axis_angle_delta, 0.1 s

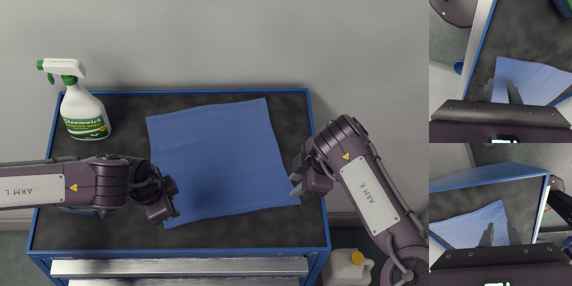R 491 -361 92, 7 31 -95, -100 7 -5, 29. L 443 -88 93, 17 -26 -95, 93 37 6, 29. Camera -12 -188 1048, 54 0 -84, -1 -100 -1

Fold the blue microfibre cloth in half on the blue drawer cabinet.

right position: 0.1 0.1 -1.6; rotation: 0.10 -0.21 0.97 8.7
left position: -0.2 -0.2 -1.6; rotation: -0.17 -0.24 -0.95 6.8
